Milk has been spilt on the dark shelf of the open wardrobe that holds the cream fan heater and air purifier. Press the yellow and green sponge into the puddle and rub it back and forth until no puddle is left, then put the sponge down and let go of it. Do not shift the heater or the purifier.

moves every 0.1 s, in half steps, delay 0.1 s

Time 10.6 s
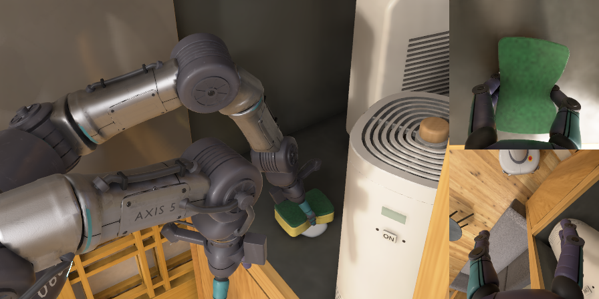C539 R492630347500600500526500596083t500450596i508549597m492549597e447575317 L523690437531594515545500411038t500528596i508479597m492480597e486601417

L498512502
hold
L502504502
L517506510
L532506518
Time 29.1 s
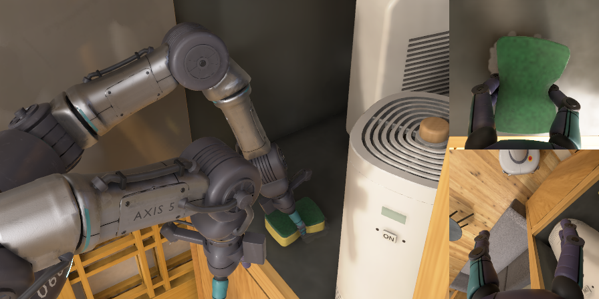C539 R492630347500600500526500596083t500450596i508549597m492549597e447575317 L518691432531594516545500411037t500528596i508479597m492479597e482601429

L514504498
L533504506e513514479
L549506510
L557506512
L557506514
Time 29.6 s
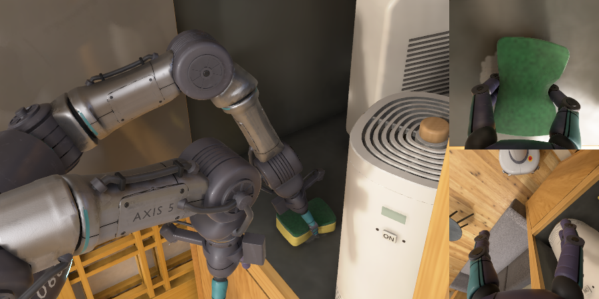C539 R492630347500600500526500596083t500450596i508549597m492549597e447575317 L526691432530594516545500411037t500527596i508479597m492479596e484603427

L543504510
L528504504
L509504493
L490504483
L471504476
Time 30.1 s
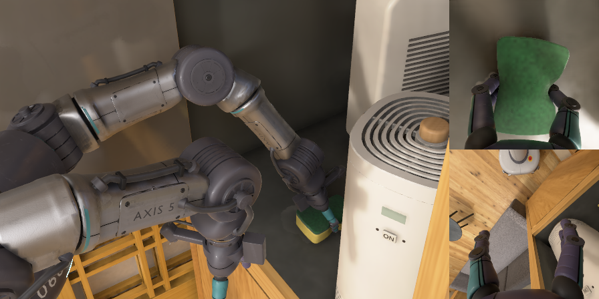C539 R492630347500600500526500596083t500450596i508549597m492549597e447575317 L533691433530594516545500411038t500527596i508479597m492479597e484610431

L457504474
L451504477
L450504479e505474464
L460504483
L475504489
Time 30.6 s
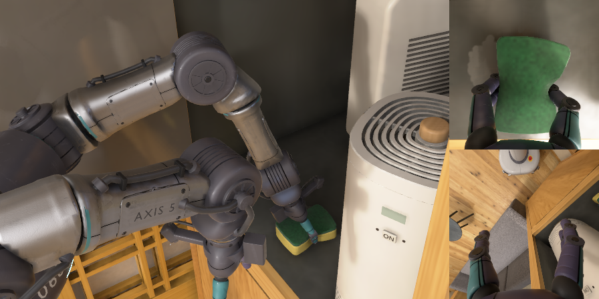C539 R492630347500600500526500596083t500450596i508549597m492549597e447575317 L522691427531594516545500410037t500528596i508479597m492480597e485601422

L494504497
L513504506
L532504516e507516495
L546502522
L549502525
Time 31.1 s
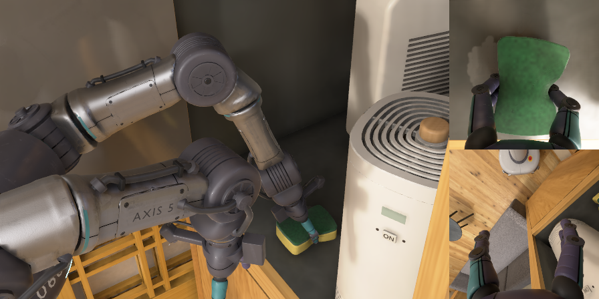C539 R492630347500600500526500596083t500450596i508549597m492549597e447575317 L525691428530594516545500411037t500528596i508479597m492480597e485602422

L545502524
L533502523
L519502521
L500504514
L481504506
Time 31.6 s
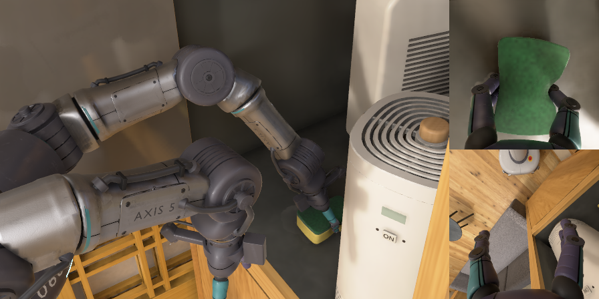C539 R492630347500600500526500596083t500450596i508549597m492549597e447575317 L534691433530594515545500411037t500528596i508479597m492480597e484609431

L464504495
L453506488500500500500
L448506485
L446506485
L453506490e496486503
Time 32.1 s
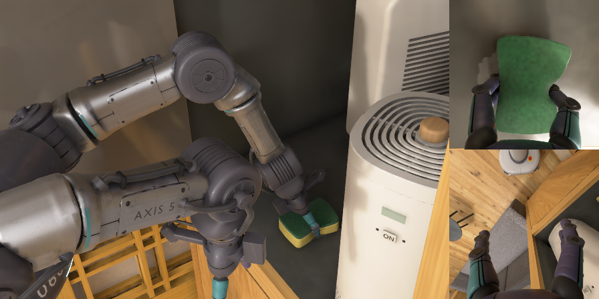C539 R492630347500600500526500596083t500450596i508549597m492549597e447575317 L523691431531594516544500410037t500528596i508479597m492481596e485602424

L468506496
L487506506
L502504514
L519506527
L533506537
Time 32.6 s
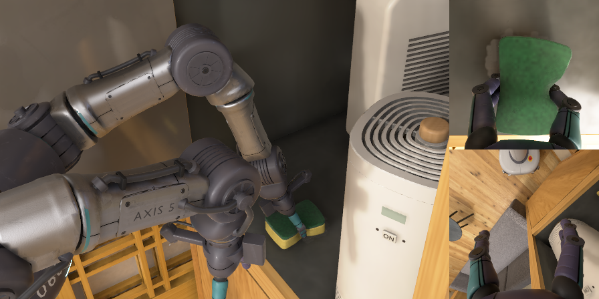C539 R492630347500600500526500596083t500450596i508549597m492549597e447575317 L519691432531594515545500411037t500529596i508479597m492483596e484600425

L545502538
L550502533
L537502525
L519504521
L502504514
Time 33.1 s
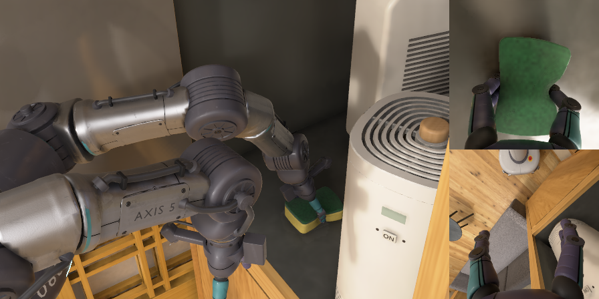C539 R492630347500600500526500596083t500450596i508549597m492549597e447575317 L529691440531594515545500410037t500529596i508480597m492481597e489609410

L487504506
L470502500
L450502493
L441504488500498502500e461458612
L446506483500500502500
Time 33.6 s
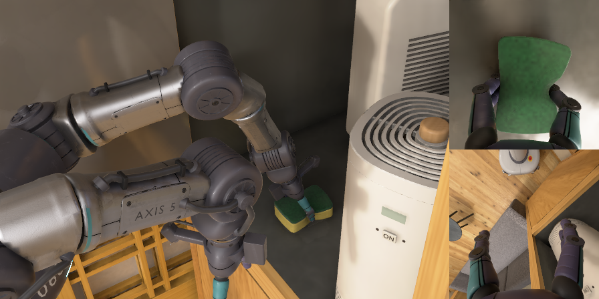C539 R492630347500600500526500596083t500450596i508549597m492549597e447575317 L522691441531594516545500411037t500529596i508479597m492481597e487604417

L460506485
L473504492
L488506502
L502506512
L519506525
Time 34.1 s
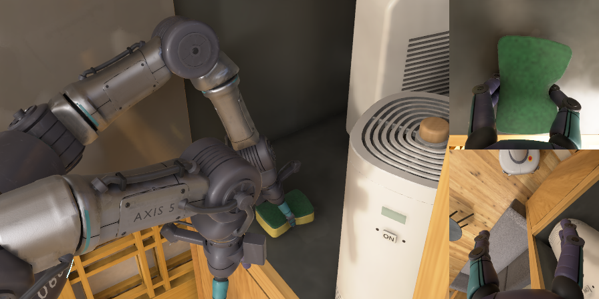C539 R492630347500600500527500596083t500450596i508549597m492549597e447575317 L515691439530594515545500411037t500529596i508480597m492482596e478601437

L534506533
L544506534e553528388
L549504529
L540504517
L528504514
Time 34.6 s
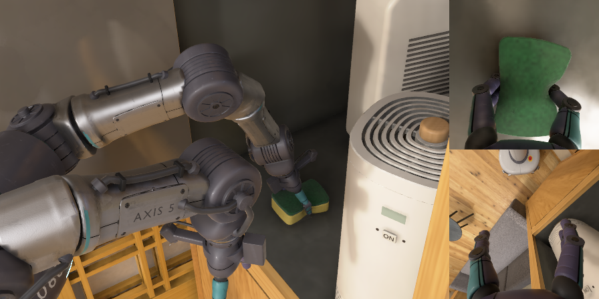C539 R492630347500600500526500596083t500450596i508549597m492549597e447575317 L524691446530594515545500411037t500529596i508480597m492482596e487605418

L515504508
hold
hold
hold
L502498502
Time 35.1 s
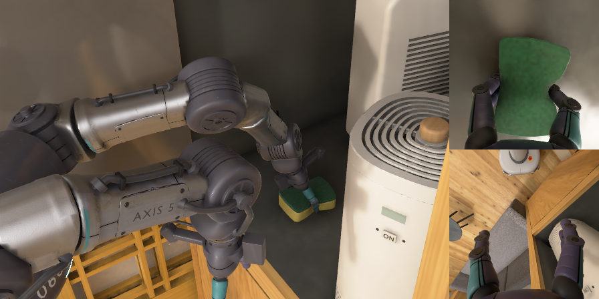C539 R492630347500600500527500596083t500450596i508549597m492549597e447575317 L526691447530594515545500411037t500529596i508480597m492481596e488609415

L499492506
L499482508
L496476512
L496474518
L495476524
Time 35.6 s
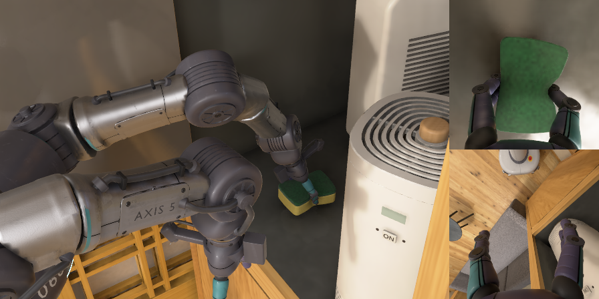C539 R492630347500600500526500596083t500450596i508549597m492549597e447575317 L526687449530594515545500411038t500528596i508479597m492479597e488606415

L492482531
L491488537e495500520
L490494543
L488498547
L488498547
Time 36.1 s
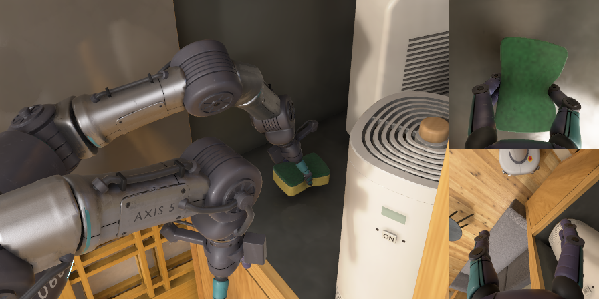C539 R492630347500600500526500596083t500450596i508549597m492549597e447576317 L524684459530594515545500411038t500529596i508479597m492479597e486605420

L488500545
L489504541
L489506537
L490512533
L491516525
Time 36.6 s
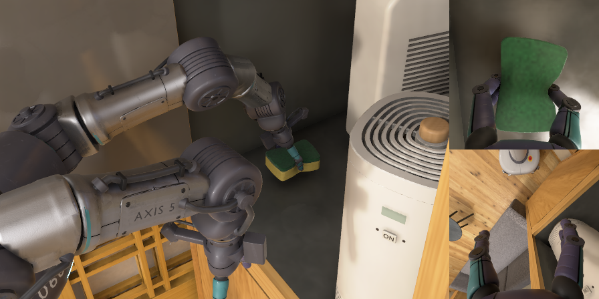C539 R492630347500600500526500596083t500450596i508549597m492549597e447576317 L521685471530594515545500411038t500529596i508479597m492479597e484608428

L493520519
L496522518
L496518514
L499514508
L499508504
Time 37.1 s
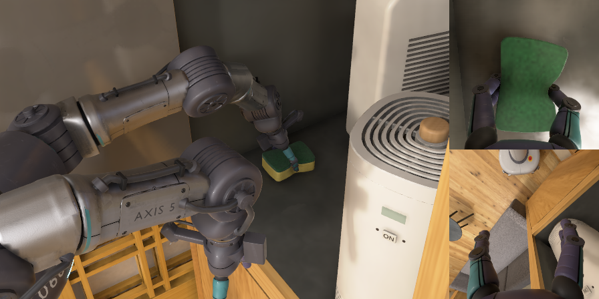C539 R492630347500600500526500596083t500450596i508549597m492549597e447576317 L520690475530594515545500411038t500529596i508479597m492479597e483614433

hold
L500502500
hold
Lt500493499i500506499
Lt500499502i500498502m500498502
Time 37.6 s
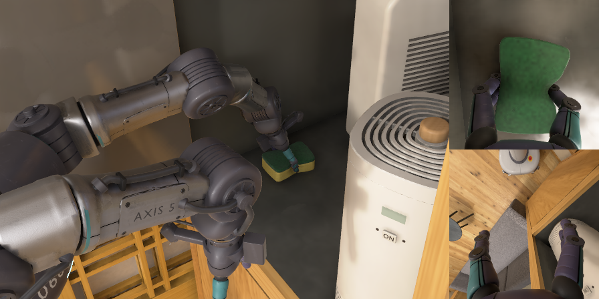C539 R492630347500600500526500596083t500450596i508549597m492549597e447576317 L520691476530594515545500411038t500529596i508479597m492479597e483615433

Lt500512502i500483502m500483502
Lt500518500i500477500m500474499
Lt500515499i500476497m500475498
Lt500513497m500479495
Lt500506499i500492498m500490497
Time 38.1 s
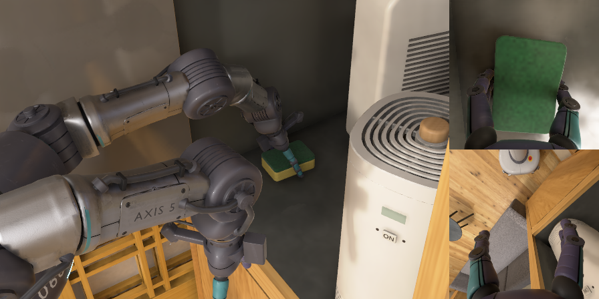C539 R492630347500600500526500596083t500450596i508549597m492549597e447576317 L520691476530594515545500411081t500547597i508455598m492454598e483615433

Lt500502499i500498499m500498499
Lt500499500m500502501
hold
L500498500
L498488498m500501500
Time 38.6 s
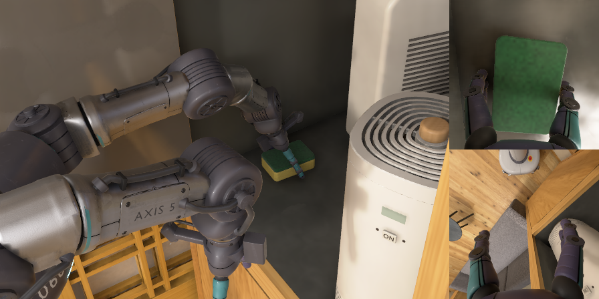C539 R492630347500600500526500596083t500450596i508549597m492549597e447576317 L520691476530594515545500411083t500550596i508451597m492450597e483615433

L496478497
L493472495
L489466494e501464490
L487460494
L487456492
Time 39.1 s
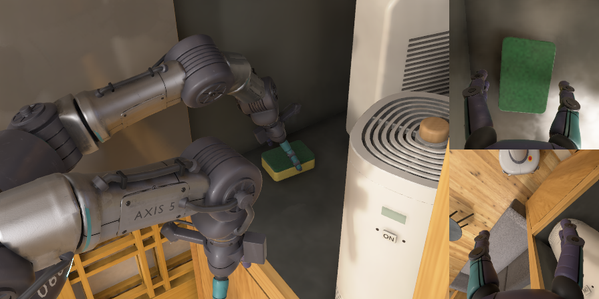C539 R492630347500600500526500596083t500450596i508549597m492549597e447575317 L518684475530594515545500411083t500550596i508451597m492451597e483609432

L483454490
L482452485
L479450479
L477450473
L474450466e484446468
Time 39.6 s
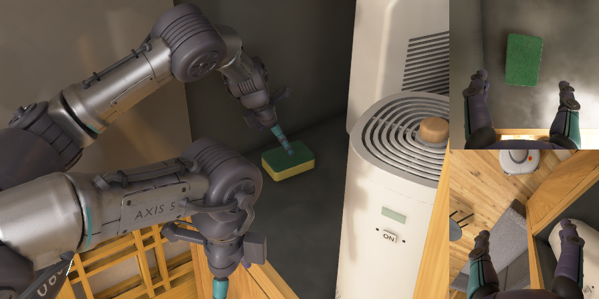C539 R492630347500600500526500596083t500450596i508549597m492549597e447575317 L513671471530594515545500411083t500550596i508451597m492451597e481595428

L473452462
L473456458
L473460458
L472464456
L474464454
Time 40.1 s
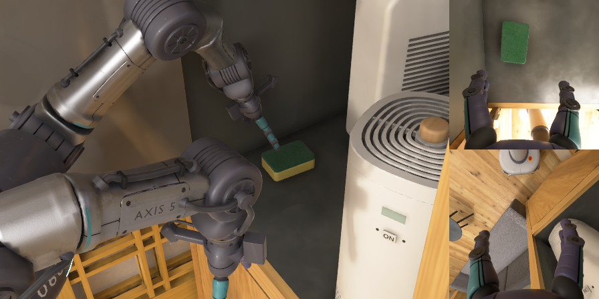C539 R492630347500600500526500596083t500450596i508549597m492549597e447575317 L506659460530594515545500411083t500550596i508451597m492451597e475581419

L476466452
L476470452
L479474457
L481478463e481482459
L484478468
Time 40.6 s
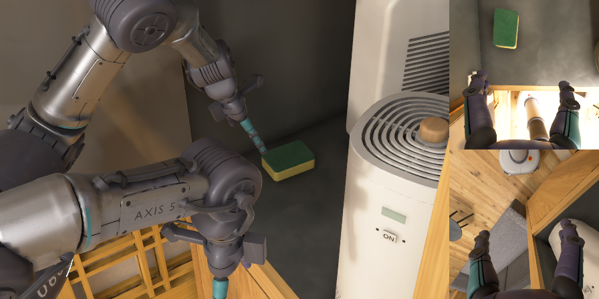C539 R492630347500600500526500596083t500450596i508549597m492549597e447575317 L500651448530594516545500411083t500550596i508451597m492451597e468572409

L486480472
L487484478
L490488483
L495492491
hold
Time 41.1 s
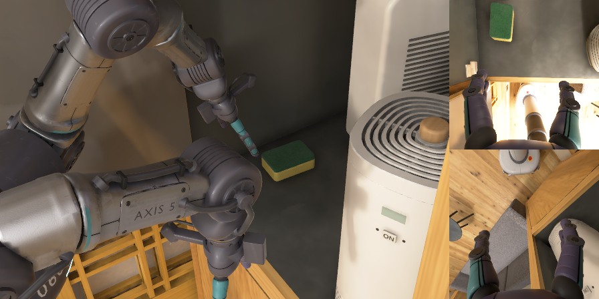C539 R492630347500600500526500596083t500450596i508549597m492549597e447575317 L496647441530594515545500411083t500550596i508451597m492451597e463568400

L500500500
hold
hold
hold
hold
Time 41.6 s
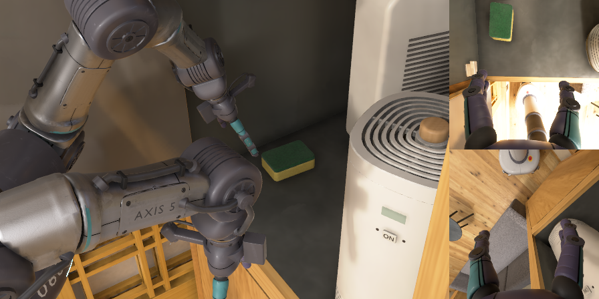C539 R492630347500600500526500596083t500450596i508549597m492549597e447575317 L496647441530594515545500411083t500550596i508451597m492451597e463568400

hold
hold
hold
hold
hold
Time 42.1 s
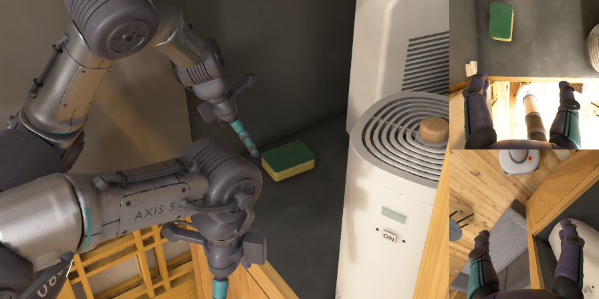C539 R492630347500600500526500596083t500450596i508549597m492549597e447575317 L496647441530594515545500411083t500550596i508451597m492451597e463568400

hold
hold
hold
hold
hold
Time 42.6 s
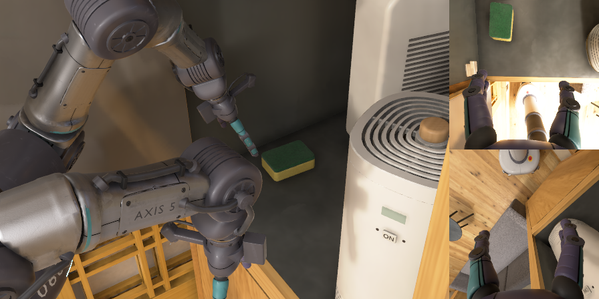C539 R492630347500600500526500596083t500450596i508549597m492549597e447575317 L496647441530594515545500411083t500550596i508451597m492451597e463568400

done
